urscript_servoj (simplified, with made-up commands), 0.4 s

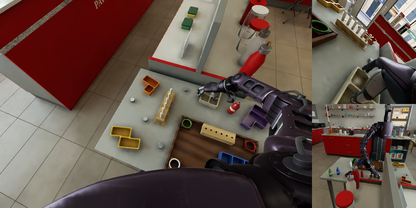R joints 42 51 -70 50 125 -46 -88, 481 -344 30, 0 0 -100, 58 82 0, 68, tips 13 -1 105, 20 79 107, 5 80 105, -8 34 56, -18 33 50. Torso joints 846. Base. Camera 116 -13 699, 48 -7 -88, -15 -99 0
servoj([0.7371, 0.8970, -1.2300, 0.8740, 2.1838, -0.7970, -1.5293])
rq_move(41)
set_thumb([0.013, -0.001, 0.105])
set_index([0.020, 0.079, 0.107])
set_middle([0.005, 0.080, 0.105])
set_ring([-0.008, 0.034, 0.056])
set_little([-0.018, 0.033, 0.050])
set_torso([0.846])
set_base([0.000, 0.000, 0.0000])

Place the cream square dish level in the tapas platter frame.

servoj([0.7278, 0.8731, -1.2192, 0.8335, 2.1884, -0.8017, -1.5570])
rq_move(37)
set_index([0.020, 0.084, 0.105])
set_middle([0.005, 0.078, 0.105])
set_ring([-0.008, 0.034, 0.055])
set_little([-0.017, 0.033, 0.050])
